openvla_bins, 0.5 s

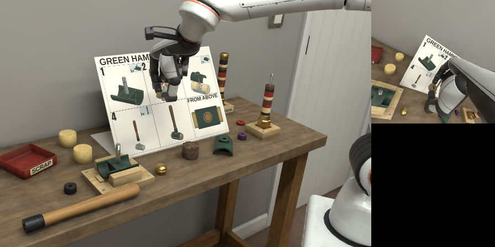R -62 -69 1042, -10 89 44, -41 -44 80, 12, tips 25 42 154, 25 87 157, 9 64 91, -15 60 81, -31 59 74. Base. Camera 561, 7 -91 -41

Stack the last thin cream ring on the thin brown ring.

194 105 162 131 105 118 0 129 128 128 128 128 128 128 128 128 128 128 128 128 128 128 128 128 128
